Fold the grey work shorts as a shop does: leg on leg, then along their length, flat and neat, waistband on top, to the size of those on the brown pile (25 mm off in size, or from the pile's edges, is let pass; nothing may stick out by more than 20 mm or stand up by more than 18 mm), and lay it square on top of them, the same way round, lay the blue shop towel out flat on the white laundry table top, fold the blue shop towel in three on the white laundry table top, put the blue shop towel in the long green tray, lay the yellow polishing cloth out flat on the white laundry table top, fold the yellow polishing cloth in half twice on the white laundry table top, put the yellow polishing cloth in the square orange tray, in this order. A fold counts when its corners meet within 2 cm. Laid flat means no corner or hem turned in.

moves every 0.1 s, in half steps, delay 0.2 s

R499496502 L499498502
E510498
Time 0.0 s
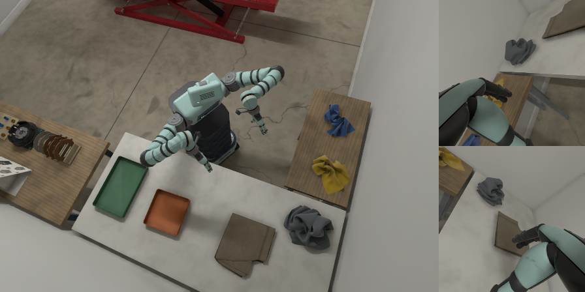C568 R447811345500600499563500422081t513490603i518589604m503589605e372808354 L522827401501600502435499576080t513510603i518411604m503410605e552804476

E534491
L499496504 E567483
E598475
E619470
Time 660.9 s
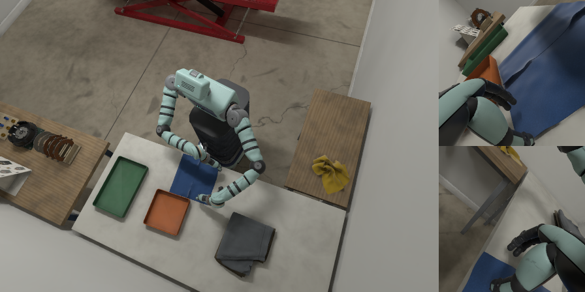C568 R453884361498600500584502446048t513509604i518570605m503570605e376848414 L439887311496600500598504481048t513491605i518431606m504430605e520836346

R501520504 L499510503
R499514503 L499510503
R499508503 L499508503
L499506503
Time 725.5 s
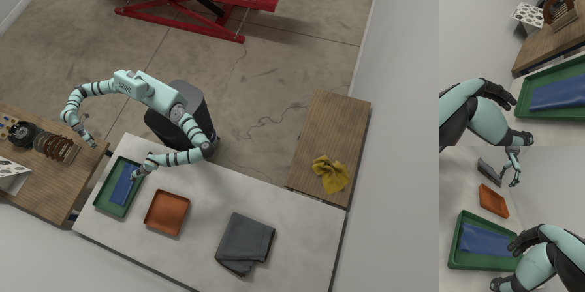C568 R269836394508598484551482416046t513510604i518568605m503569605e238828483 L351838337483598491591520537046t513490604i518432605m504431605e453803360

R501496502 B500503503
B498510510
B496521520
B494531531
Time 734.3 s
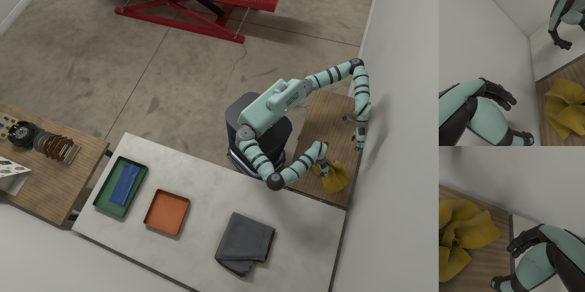C568 R606855344492599512551514415040t513513605i518565605m503565605e537801316 L654839373503598482495518598047t513490604i518431605m504431605e661804478

R504518501503502500500t500502500i500498500m500499500 L471528439506528500500
R503518503501502501500t500510498i500492499m500494499 L473532438504528498500
R503520503503502503500t499494501i500503501m500500501 L474534436504528498500
R504522501504502501500 L473538438504528498500
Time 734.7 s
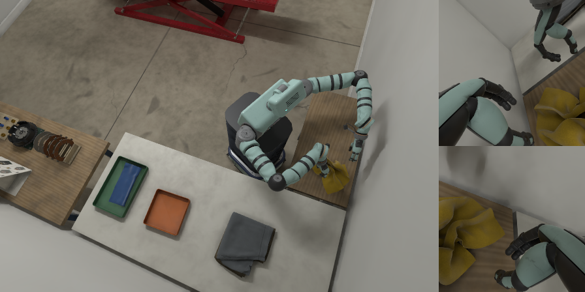C568 R608860344490599514550517415028t513521604i518560605m503562605e539804316 L648846360500599486517514598047t513491604i518431605m504430605e665810462

R504522501 L471542439504528498500
R506522503503502500500m500501500 L470542441504526498500
R506522503504502501500t500499500 L469542442504524496500
R506522503 L467546446504524496500
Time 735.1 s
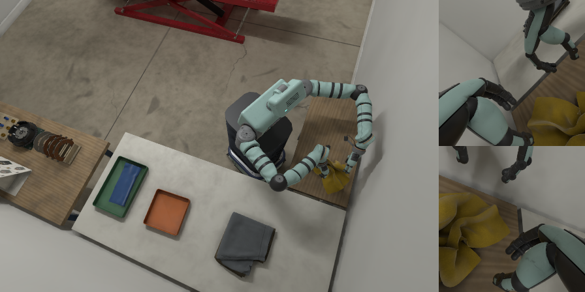C568 R609865344489598516548520415033t513516605i517562606m503562606e541808316 L643856346498600491538509592047t513491604i518431605m504430605e665819444

R506524503501502501500 L465548449504522496500
R506526503503504503500 L465550452504520496500
R507528504 L465554452504522496500
R507530504503502500500 L469558451504522496500
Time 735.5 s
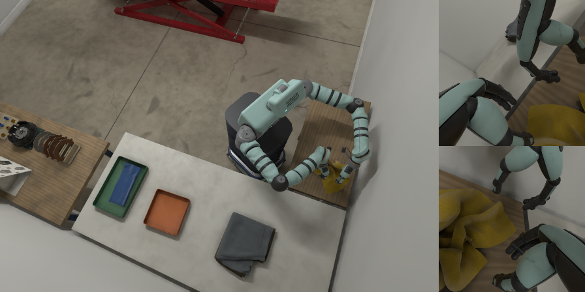C568 R611871345488597519546522414034t512516605i517562606m503562606e543812317 L636867334499600495554505584047t513491604i518431605m504430605e660826427

R506530503503502500500 L472558453503520494500
R506524503503502500500 L477544463503516494500
R504514504 L483528474501510496500
R500504503 L489512488500504497500
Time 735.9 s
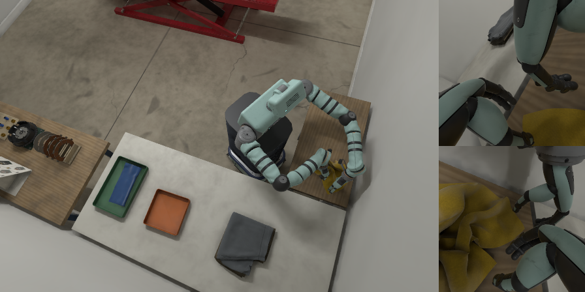C568 R613878345487597521545525414034t512516605i517562606m503562606e545817318 L629880324501600499568500574047t513491604i518431605m504430605e650834412

R499500501
hold
L500496503500500500500
hold
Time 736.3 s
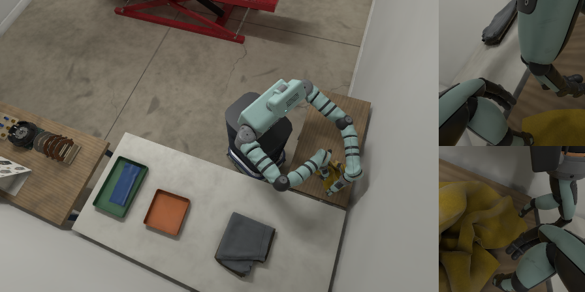C568 R614880345488597522544525414034t512516605i517562606m503562605e546818318 L628883321502600500570499571047t513491604i518431605m504430605e645836407

hold
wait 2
L500496503
hold
L500496503
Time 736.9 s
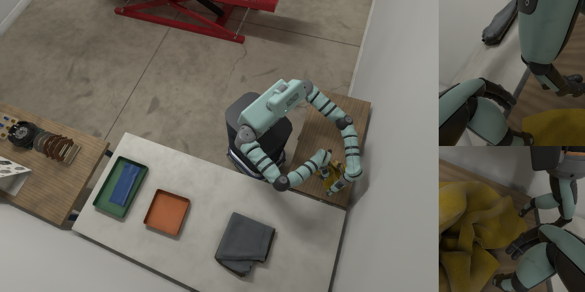C568 R614880345488597522544525414034t512516605i517562606m503562606e546819318 L628883321502600500570499571047t513491604i518431605m504430605e645836407

hold
hold
R497504503 L499504501
R496512502499502499500 L500510500
R496518502 L499516499
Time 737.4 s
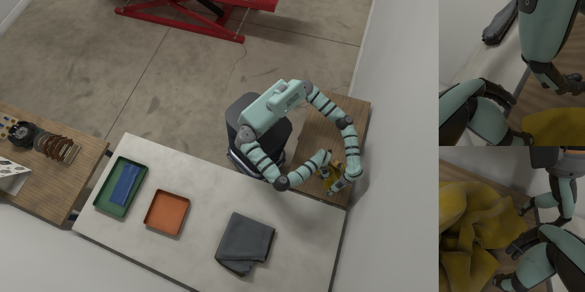C568 R614880345488597522544525414034t512516605i517562606m503562605e546819318 L629883321502600500570499571047t513491604i518431605m504430605e645836407

R496522502497502500500e503526503 L497520500e490508491
R496524502496504499500 L499524501
R496524502 L500522503
R496520502499502499500 L500516503
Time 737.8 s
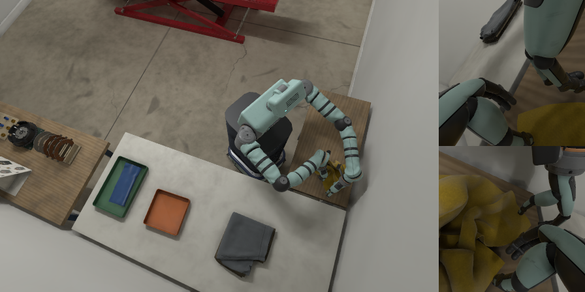C568 R613885345488597521543524413034t512516605i517562606m503562606e546822319 L629888320502600500570499571047t513491604i518431605m504430605e644838406

R496512502499502499500 L499510501
R499504501
hold
hold
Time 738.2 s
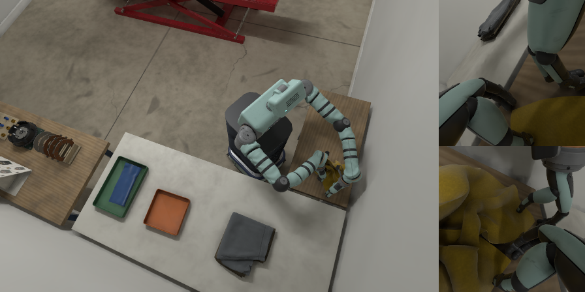C568 R613889345490598520542522412034t512516605i517562606m503562606e546825319 L629892320502600500570499571047t513491604i518431605m504430605e643840406

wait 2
R497498503499502499500t500506500i500494500m500494500 L497500500
R499498504 L497502500i500499500
R499500504497502500500t500506500i500493500m500494500
R497500503496504499500t500505500i500495500m500494500 L499504501
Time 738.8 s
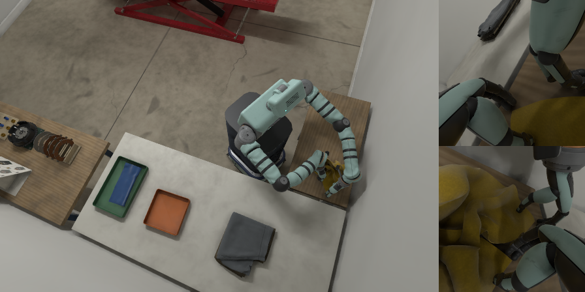C568 R613890346491598519541521411028t513519605i517559606m503560606e546825319 L629892320502600500570499571048t513492604i518431605m504430605e642840405

Rt500501500i500498500m500499500
R499500501499502499500t501509498i500493498m500497499 L499504499
Rt500502500i500499500m500499500
Rt500505499i500496499m500497499 L499504501i500498500
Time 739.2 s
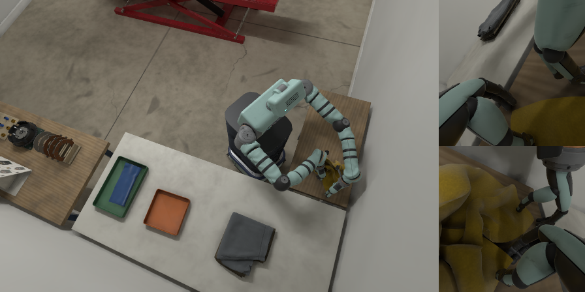C568 R613890346491598517539519410018t513524605i517554606m503554606e547825320 L629892320502600500570499571048t513492604i518431605m504430605e642840405

Rt499499500i500502500m500499500 Lt500498500m500500501
Rt500499500 Lt500497500
R497496500
hold
Rt500501500i500499500m500498500 Lt500495500i500503500m500503500
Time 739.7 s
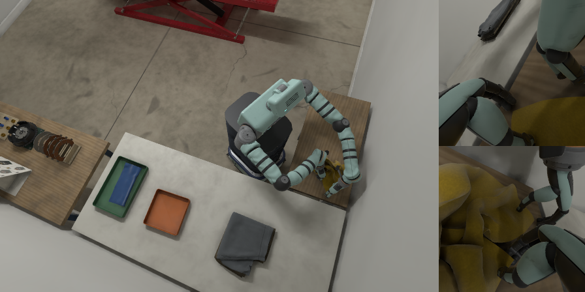C568 R613890346492598517539519410013t513527604i517552605m503552605e548825320 L629892320502600500570499571049t513492604i518430605m504431605e642840405

R499498501497502500500t500504500i500497500m500495500 Lt500494500i500505500m500505500
R499498501496502499500i500497500 Li500505500
R499498504496502499500t500503500i500496500m500495500 Li500505500m500505500
R497498503496502499500t500503500i500496500m500495500 Lt500495500i500505500m500505500
R499498501496500496500t500503500i500496500m500495500 Lt500495500i500505500m500505500
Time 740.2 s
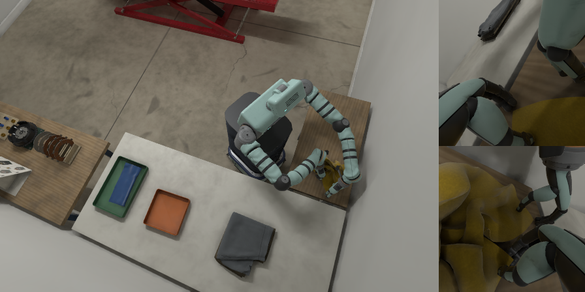C568 R613890346492599515538517409008t513529604i517550605m503548605e548825320 L629892320502600500570499571044t513491604i518434605m504434605e642840405

R500498503497500497500t500503500i500496500m500495500 Lt500495500i500505500m500505500
Rt500503500i500496500m500495500 Lt500495500i500505500m500505500
R499498501t500504500i500495500m500495500 Lt500494500i500505500m500505500
Rt500505500i500495499 Lt500499500i500505500m500505500
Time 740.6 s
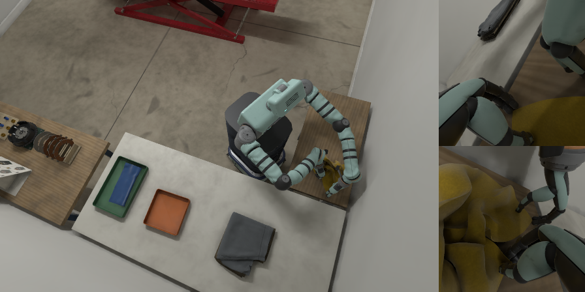C568 R613891347494599512538514409000t513532604i517546605m503543606e549824321 L629892320502600500570498571037t513490604i518440605m504439605e642840405

Ri500494498 Li500505500m500505500
Rt500510497i500493498m501495498 Li500505500m500505500
Rt502522490i498485494m501492495 Li500505500m500504500
Rt504533482i497478489m501489493 Li500506500m500505500
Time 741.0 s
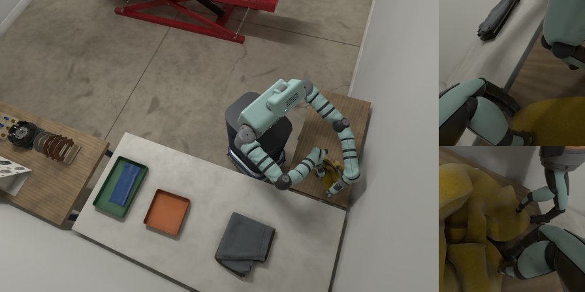C568 R613891347494599512538514408000t513532606i518543606m503540606e549824321 L629892320503600500570498571031t513490604i518446605m504445605e642840405

Rt505533480i496476486m501490493 Li500507500m500505500
Rt505530482i496479488 Li500507499m500505500
Li500509499m500505500
Rm501495497 Li500509499m500505500
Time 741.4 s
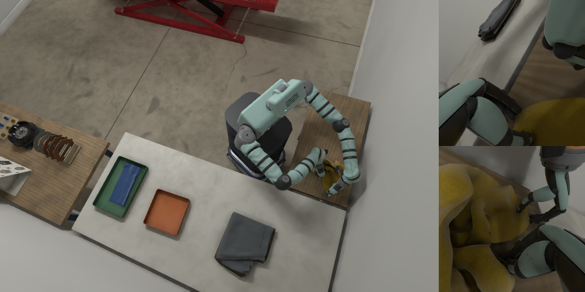C568 R613891347494599513538514408000t512540603i518539605m504535603e549824321 L628892319502600499570499571026t513489604i518449606m504451605e642840405

R501498501 Li500508498m500505500
Rt507523485 Li499508498m500505500
Lm500505500
Rt505516490i498488492 Lt500491499i499504498m500501499
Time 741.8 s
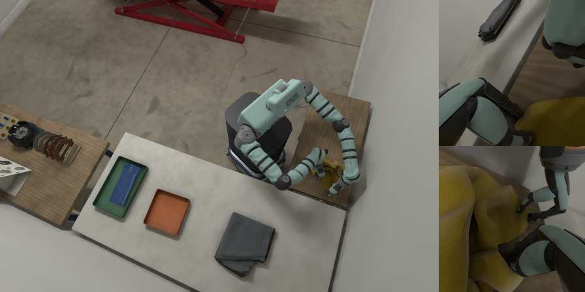C568 R613891347494599512538514408000t510547600i517535603m504532602e549824321 L629892320502600499570499571017t513488604i518459605m504457605e642840405

Rt505515490 Lt501478496i498511495m500504497
Lt503466490i497517490m500507495
Lt503467487i497516489m501510494
Lt503468487m500511495
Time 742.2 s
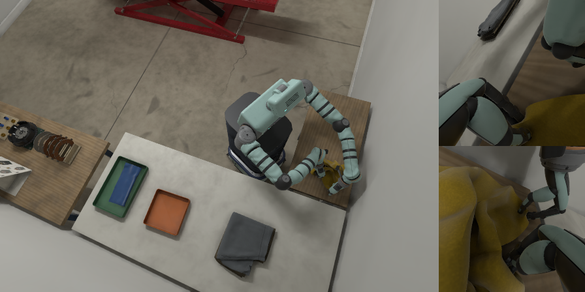C568 R613891347494599512538514408000t512551598i517531601m504532602e549824321 L629892320502600500570498571005t513481604i517466602m504461604e642840405

Lm500511494
Lt504469487m501510495
hold
Lt504469486m501508495
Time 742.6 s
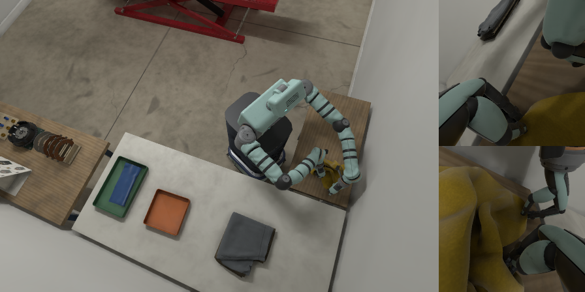C568 R613891347494599512538514408000t512552598i517531601m504532602e549824321 L629892320502600500570498571000t513476603i517466602m504465603e642840405

hold
R497496500499500499500
R497492500 L500496503499498501500
R494484497497500500500 L502488504
R491476495496500499500 L504476504496494502500t504469486
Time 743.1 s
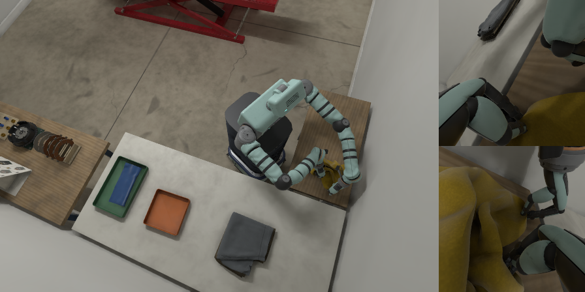C568 R613890347494599512538513408000t512552598i517531601m504532602e549824321 L629892320502600500570499571000t513475603i517465603m504466603e642840405

R488470495494500497500 L506468503494492503500
R490468496493498496500 L504466504496492504500
R491468495493498496500 L504466504496492504500
R490466493494500497500 L506466503494492503500
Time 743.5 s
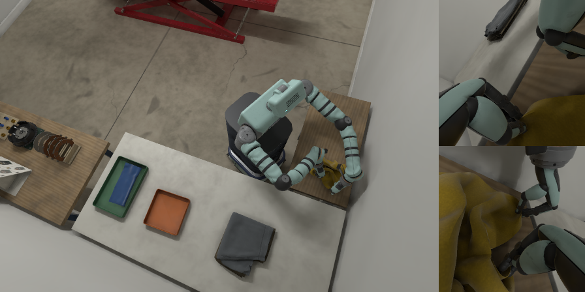C568 R611885346496600508538509408000t512552598i517531601m504532602e548820320 L630887320500600497567502574000t513475603i517465603m504465603e645839407

R488468495494500497500 L503468503496492504500
R490474496496498499500 L503472503496494504500
R493480496497500500500 L501480501
R494488497497500500500 L501488501499498501500
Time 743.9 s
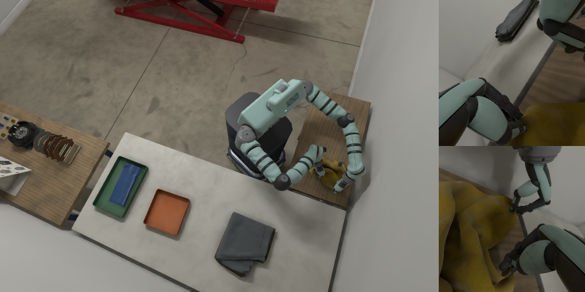C568 R609879344498600504539504408000t512552598i517531601m504532602e546815319 L631881320497600494562506578000t513475603i517465603m504465603e648836410

hold
R499498501
hold
hold
hold
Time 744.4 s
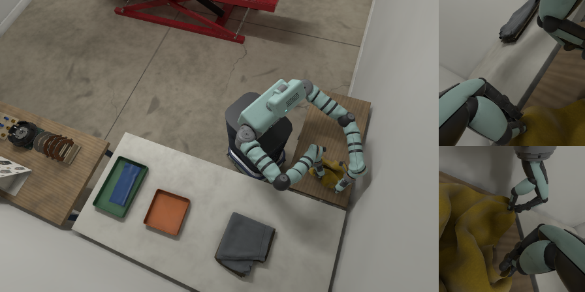C568 R609877343498600502540503408000t512552598i517531601m504532602e545813318 L632879320496600493561508579000t513475603i517465603m504465603e649836411

hold
L496498502
hold
L497498503
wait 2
R490486493 L503484503499494499500
R484472485 L507470504497486500500e510480509
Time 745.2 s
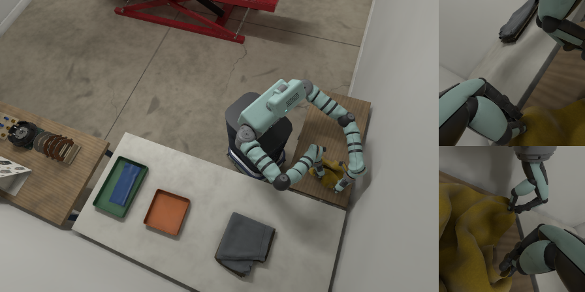C568 R609877343498600502540503408000t512552598i517531601m504532602e545813318 L632879320496600493561508579000t513475603i517465603m504465603e649836411

R478462480499500499500 L509458505496480502500
R472454477 L512450505494476503500
R472450475497498500500 L515448508494474503500
R474448472 L516448509494474503500
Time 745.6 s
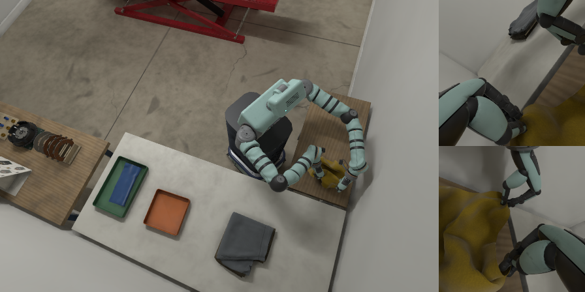C568 R605871340499600502540502408000t512552598i517531601m504532602e541810316 L634873320497599490551510585000t513475603i517465603m504465603e652832414

R474448472 L515446508492474503500
R476448470499500499500 L512446508492474503500
R477448471 L508446510494474503500
R476450476497500500500 L505444507494474503500e508454515
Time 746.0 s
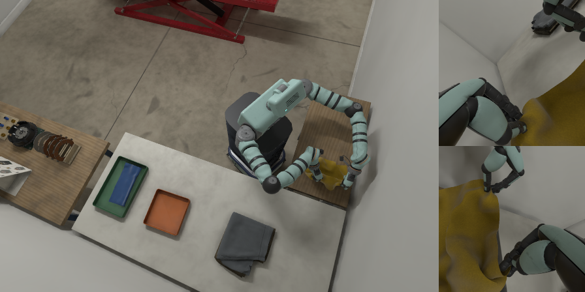C568 R599860333499600500541501409000t512552598i517531601m504532602e532803313 L637861321497599484532516593000t513475603i517465603m504465603e656825420

R479448476 L503444508494474500500
R483444474496500499500 L503446508494476500500
R486438477494500497500 L503444508494478500500t504469486
R485440478494500497500 L502442510496478499500
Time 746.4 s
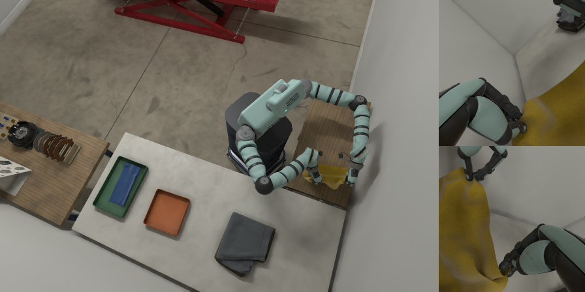C568 R595849327500600499541499409000t512552598i517531601m504532602e523797311 L638850322499598479513521597000t513475603i517465603m504465603e659815425

R486442479494500497500e474488498 L503440511496476499500
R489444479494500497500 L503440511494476500500
R488444478493500499500 L502442510493478499500
R486442479 L500444508494478497500
